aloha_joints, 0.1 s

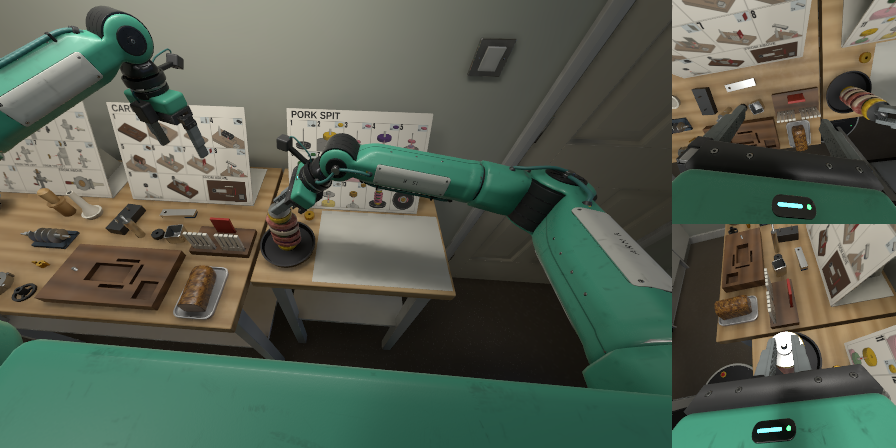R joints 76 15 -84 99 -96 49 -10, 522 178 181, 0 71 -70, 100 1 0, 21. L joints 91 60 -77 94 91 -104 15, 600 403 282, 0 0 -100, -33 -94 0, 110. Torso joints 698. Base. Head 5 52. Camera 132 8 622, 62 5 -79, 8 -100 0
[1.588, 1.047, -1.346, 1.640, 1.596, -1.810, 0.259, 1.00, 1.335, 0.264, -1.470, 1.725, -1.667, 0.860, -0.180, 0.19, 0.698, 0.000, 0.000, 0.000, 0.079, 0.901]

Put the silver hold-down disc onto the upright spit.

[1.588, 1.048, -1.346, 1.640, 1.596, -1.810, 0.259, 1.00, 1.333, 0.264, -1.472, 1.725, -1.669, 0.859, -0.179, 0.39, 0.698, 0.000, 0.000, 0.000, 0.079, 0.901]
